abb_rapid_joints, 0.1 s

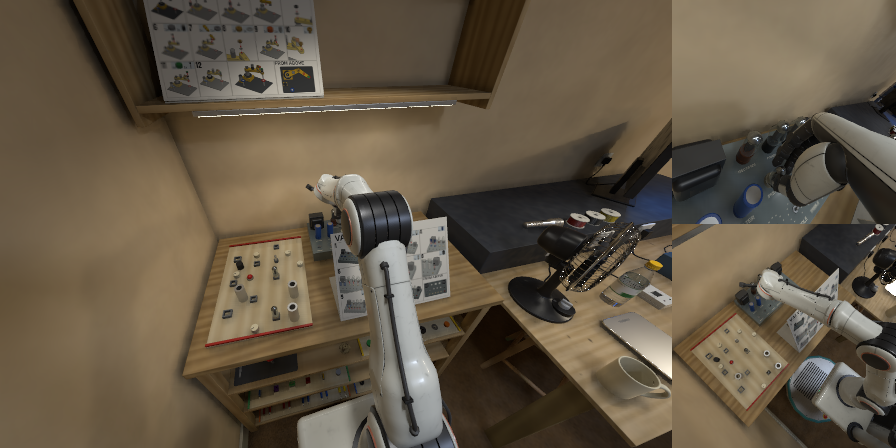R joints 2 34 81 -57 51 69, 799 -121 932, 11 1 -99, 54 -84 5, 10, tips 22 50 177, 34 81 178, 9 80 178, -14 61 79, -32 60 72. Torso joints 465. Base. Camera 26 133 1545, 77 -21 -61, -27 -96 0
MoveAbsJ [2.3,34.4,81.0,-56.7,51.1,69.4], vmax, fine, tool0;
g_MoveTo 9.6;
Set_thumb [22.2,49.5,176.6];
Set_index [34.5,81.2,178.3];
Set_middle [8.6,79.8,177.9];
Set_ring [-14.4,60.9,79.2];
Set_little [-31.6,60.0,71.9];
Set_torso [464.6];
Set_base [0.0,0.0,0.0];

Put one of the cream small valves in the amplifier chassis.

MoveAbsJ [2.4,34.3,81.1,-56.5,51.1,69.4], vmax, fine, tool0;
g_MoveTo 12.7;
Set_thumb [22.2,48.1,176.6];
Set_index [34.6,83.5,178.4];
Set_middle [8.7,82.0,178.0];
Set_ring [-15.0,61.7,79.6];
Set_little [-30.8,59.5,72.4];
Set_base [-0.1,0.1,0.0];
